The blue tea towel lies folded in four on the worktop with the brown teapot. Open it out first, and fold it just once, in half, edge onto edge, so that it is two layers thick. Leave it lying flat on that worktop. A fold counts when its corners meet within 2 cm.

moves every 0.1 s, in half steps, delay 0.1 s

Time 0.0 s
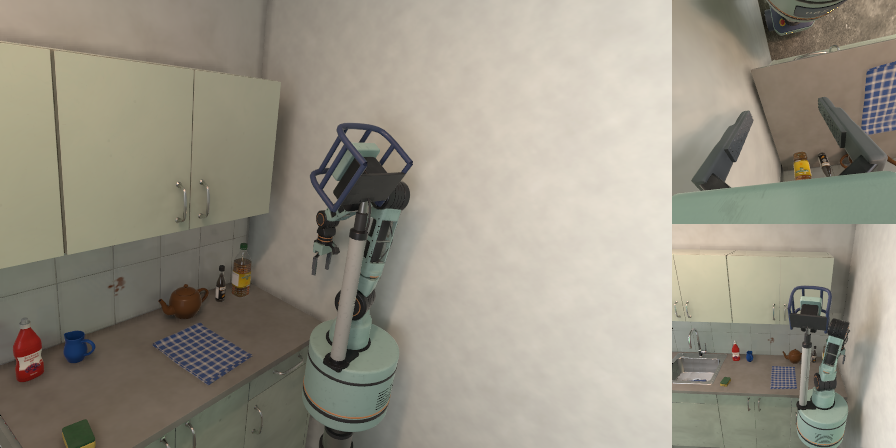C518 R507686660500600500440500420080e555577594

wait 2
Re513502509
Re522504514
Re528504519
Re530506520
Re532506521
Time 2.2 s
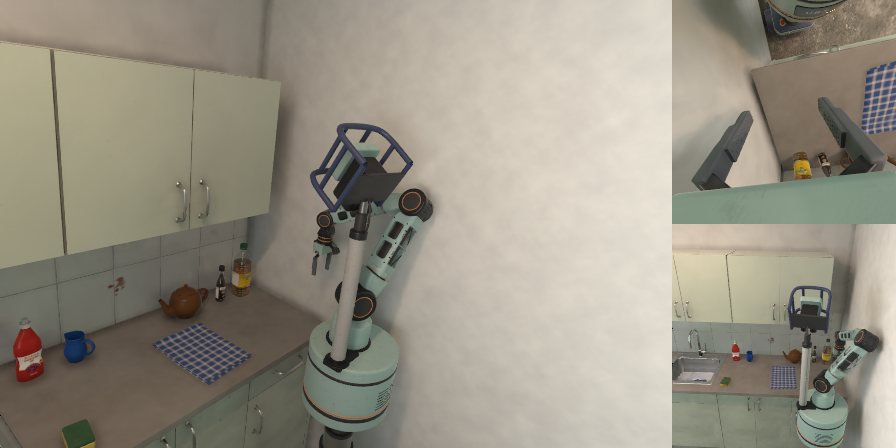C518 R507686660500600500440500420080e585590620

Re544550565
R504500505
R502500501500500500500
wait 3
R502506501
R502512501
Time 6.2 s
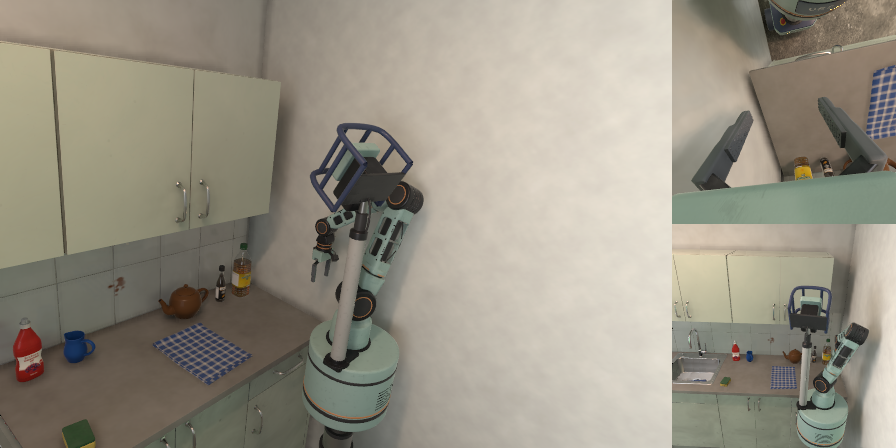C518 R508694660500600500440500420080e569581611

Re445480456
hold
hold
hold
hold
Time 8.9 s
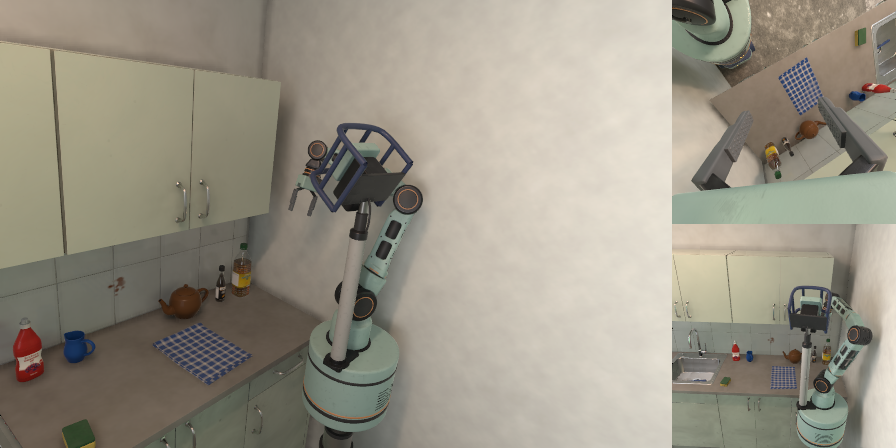C518 R480610627481594472425467442080e576584616

R480346563512498544500e480498516
R478352584517498547500e475496512
R480354595523500549500e475494510
R492354600527502549500e475494510
R502356599533506548500
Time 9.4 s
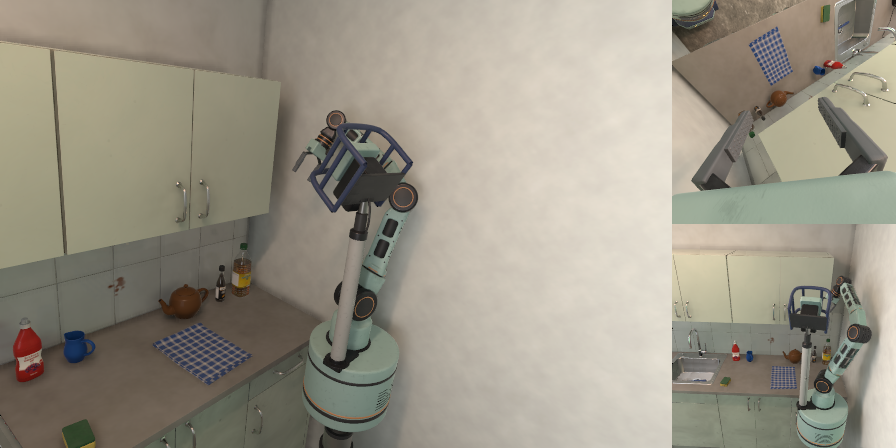C518 R476578641453586480439452437080e572584620

R514358595534506546500
R524362590536508543500
R535364585536508540500
R544370579537512539500
R550376569536512536500
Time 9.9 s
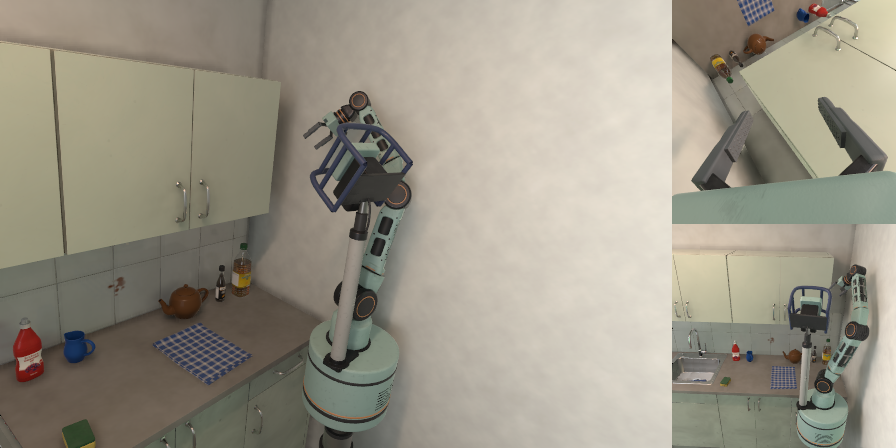C518 R480549660428569502452451427080e566583621

R553386557537512531500
R552398544536510526500
R544412527533508519500
R529428503531502511500
R508450474527496499500
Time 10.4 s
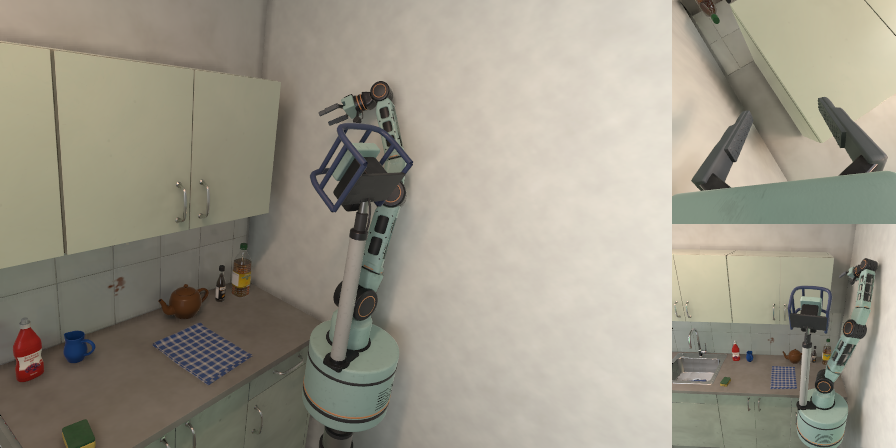C518 R491527670417550522455461419080e561582622

R488472449524492489500e443484474
R470490432518488483500e443484467
R468502426515486481500
R470508430510486481500
R477510444507488483500
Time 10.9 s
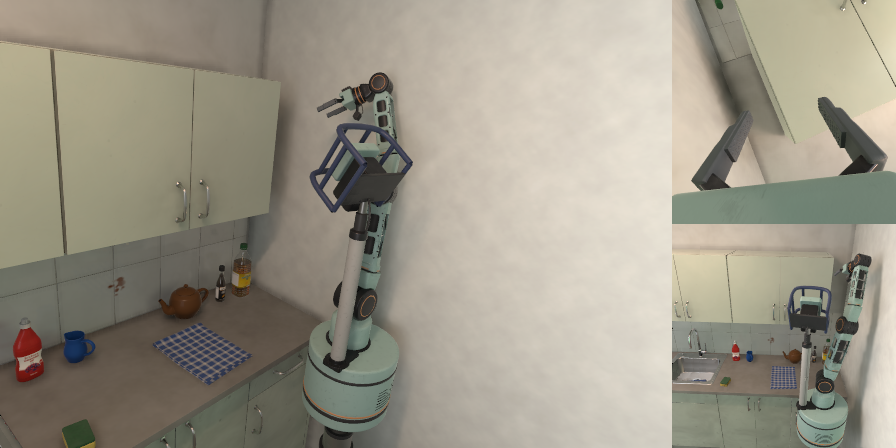C518 R487523658419554524459478411080e551579617

R482510455504490486500
R486506467504494491500
R494504479
R498502492501498498500
hold
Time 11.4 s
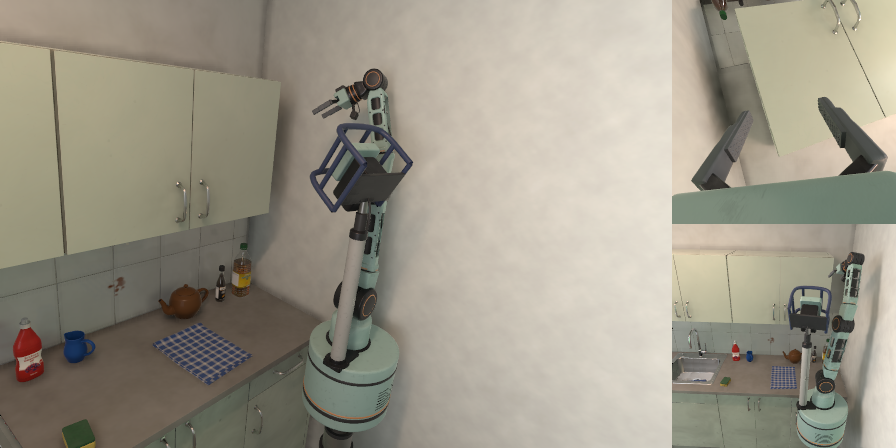C518 R484524651423559522462484409080e545578614

hold
hold
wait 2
R503498499
hold
R506498499499500502500
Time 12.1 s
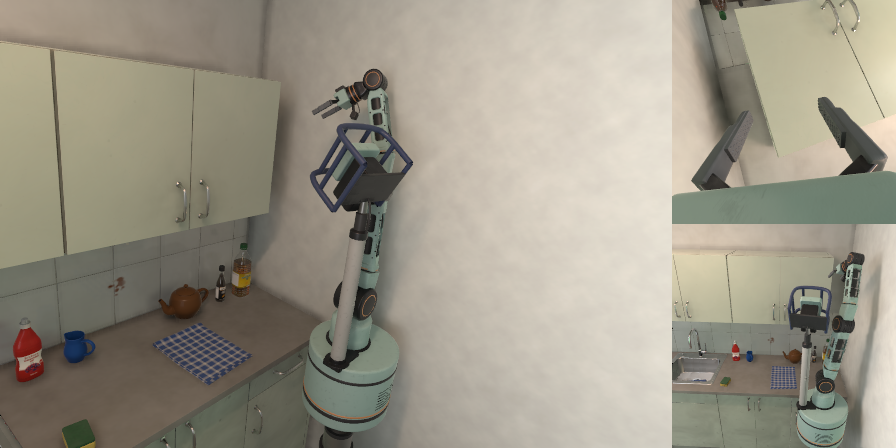C518 R484524651422559521463484409080e546578614

R507498500
R511496502498502503500
R513494502498502503500e499498494
R513494502497502505500e500498493
R516492501497502505500e503498492
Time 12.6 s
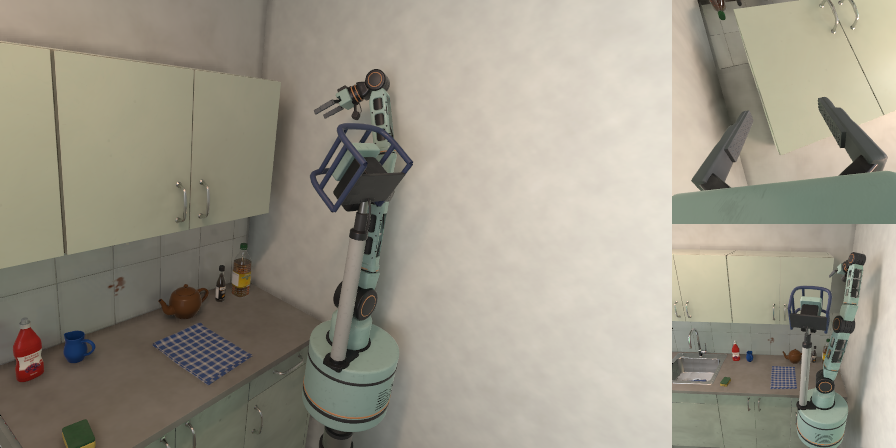C518 R486524651422558521462482409080e547578614

R519492500497502505500e509498494
R523490501496502507500e512498493
R523488501494502508500e513498492
R524486499494502508500e514500490
R526484500496502509500e514498490
